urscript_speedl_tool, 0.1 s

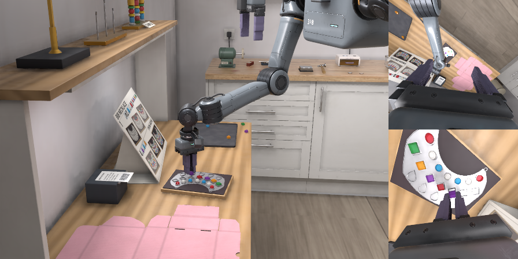R -23 657 1468, 0 100 0, -86 0 -51, 14. L 182 170 1434, 0 100 0, 30 0 -95, 94. Base. Camera 709, 0 32 95, 100 1 0

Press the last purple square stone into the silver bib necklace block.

speedl(in_tool([0.001, -0.006, 0.015, 0.00, 0.00, 0.00]), a=5) # right
rq_move(255) # right
speedl(in_tool([0.000, 0.000, 0.000, 0.00, 0.00, 0.00]), a=5) # left
rq_move(0) # left
set_base([0.000, 0.000, 0.00])
